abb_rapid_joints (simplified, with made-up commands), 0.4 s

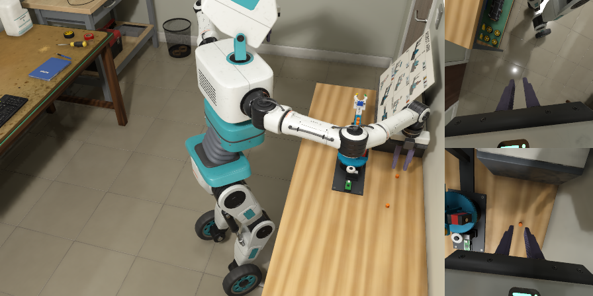R joints 93 59 -95 71 -87 88 -38, 521 -454 916, -1 1 -100, 76 -65 -1, 30. L joints 118 75 -97 102 -79 108 -71, 398 419 1062, 0 0 -100, -99 16 0, 23. Torso joints 356. Base. Camera -533 -1307 2110, 27 69 -67, 92 -40 -4
T_ROB_R: MoveAbsJ [92.6,59.3,-95.2,71.3,-87.4,87.9,-37.8], v10, fine, tool0;
T_ROB_R: g_MoveTo 29.7;
T_ROB_L: MoveAbsJ [118.0,75.1,-97.1,102.0,-78.7,108.0,-71.2], v10, fine, tool0;
T_ROB_L: g_MoveTo 22.7;
Set_torso [356.1];
Set_base [0.0,0.0,0.0];

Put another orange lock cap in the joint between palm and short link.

T_ROB_R: MoveAbsJ [90.5,58.3,-95.5,69.9,-88.0,85.2,-38.2], v60, fine, tool0;
T_ROB_L: MoveAbsJ [118.0,75.0,-97.1,101.9,-78.7,108.1,-71.2], v10, fine, tool0;
